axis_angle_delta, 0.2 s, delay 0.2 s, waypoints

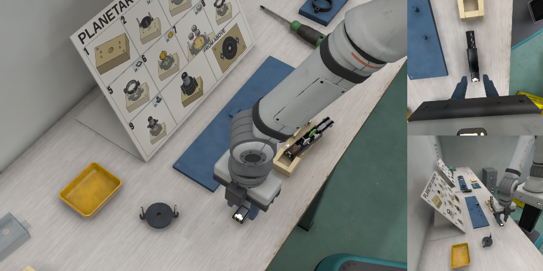R 504 27 36, -2 -1 -100, -89 46 1, 36. Base. Camera 529 542 955, 6 -58 -81, -99 -15 3

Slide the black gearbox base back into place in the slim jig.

position: -2.5 -4.2 3.0; rotation: -0.46 0.39 -0.80 5.0
